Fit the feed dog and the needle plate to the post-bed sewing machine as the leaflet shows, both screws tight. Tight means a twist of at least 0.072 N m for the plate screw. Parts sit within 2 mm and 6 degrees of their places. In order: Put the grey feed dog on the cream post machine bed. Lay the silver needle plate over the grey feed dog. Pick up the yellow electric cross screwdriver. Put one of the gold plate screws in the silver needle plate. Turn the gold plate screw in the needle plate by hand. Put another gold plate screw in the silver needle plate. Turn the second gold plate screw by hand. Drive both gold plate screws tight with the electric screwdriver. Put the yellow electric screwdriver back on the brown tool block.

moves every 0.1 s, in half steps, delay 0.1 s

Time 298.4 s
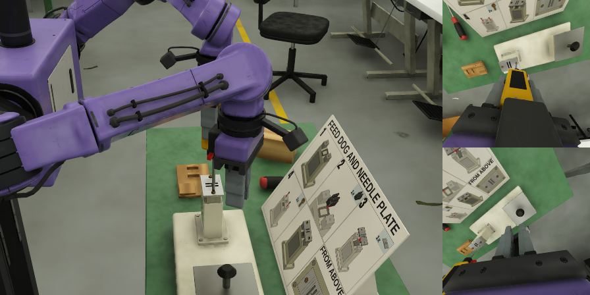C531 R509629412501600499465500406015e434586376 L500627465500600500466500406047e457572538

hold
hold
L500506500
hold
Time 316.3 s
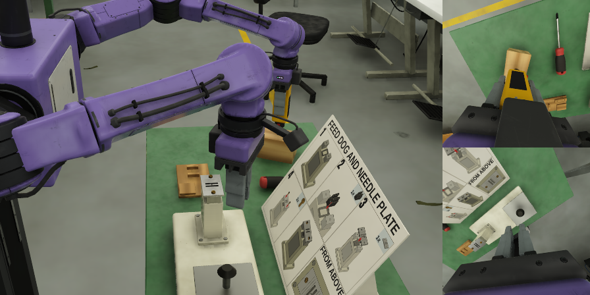C531 R509629412501600499465500406015e434586376 L547669572501600499468500405047e466600593

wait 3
L498498498
hold
hold
R500500500500500500540 L498498498500500500514
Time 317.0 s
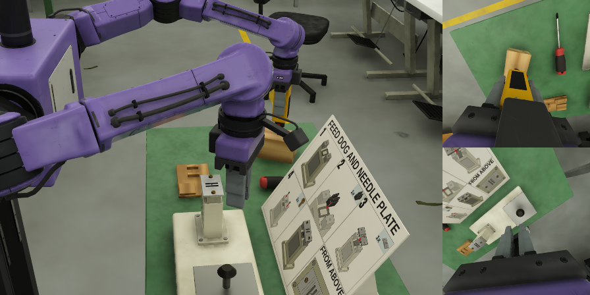C531 R509629412501600499465500406015e434586376 L547669572501600500468500405047e466600593

R500500500500500500540 L498500498500500500506
R498500500500500500540
R498500500500500500538
hold
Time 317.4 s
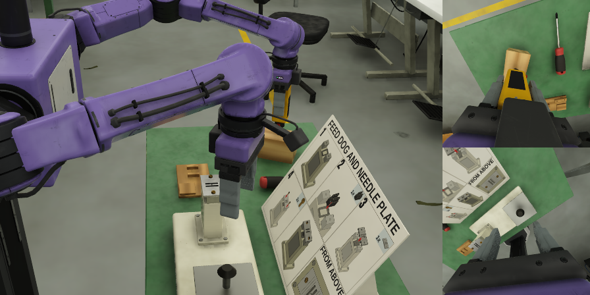C531 R509629412501600499465500406094e434586376 L547669572501600500468500405053e466600593

hold
L500500502500500500513
hold
hold
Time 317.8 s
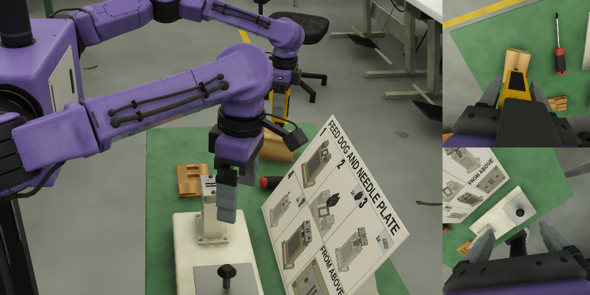C531 R509629412501600499465500406094e433586376 L547669572501600500468500405066e466600593

L500500500
L500500500500500500511
hold
L500500500500500500503
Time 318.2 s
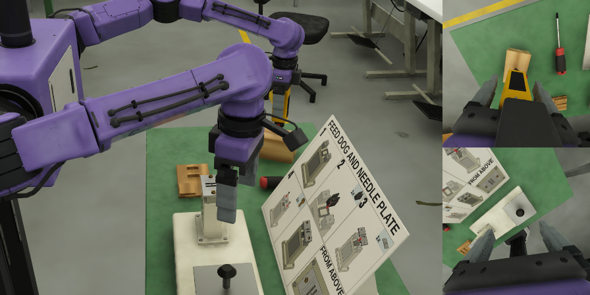C531 R509629412501600499465500406094e433586376 L547669572501600500468500405077e466600593

L500492500
L500480500500500500506
L498462498
L498444498500500500507
